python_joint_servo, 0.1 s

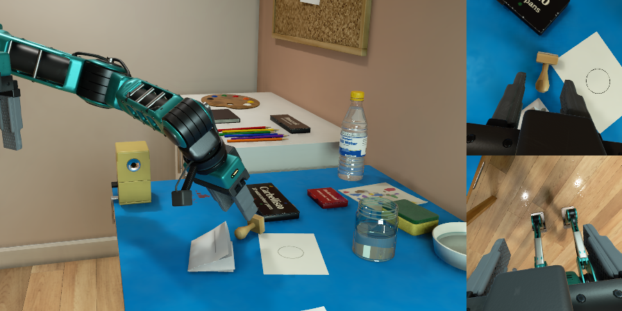R joints 91 9 -75 92 -89 105 -97, 409 24 227, 0 0 -100, 0 -100 0, 94. L joints 70 31 -72 59 38 -94 101, 607 371 66, 13 55 -83, 97 -24 0, 46. Torso joints 130. Camera 1008 -353 415, -47 83 -29, 87 50 2
right.servo_j([1.584, 0.160, -1.305, 1.598, -1.550, 1.839, -1.699])
right.gripper.move(0.094)
left.servo_j([1.214, 0.540, -1.251, 1.022, 0.657, -1.642, 1.765])
left.gripper.move(0.046)
torso.move(0.130)

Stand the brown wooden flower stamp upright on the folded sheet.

left.servo_j([1.201, 0.533, -1.253, 0.997, 0.650, -1.616, 1.762])
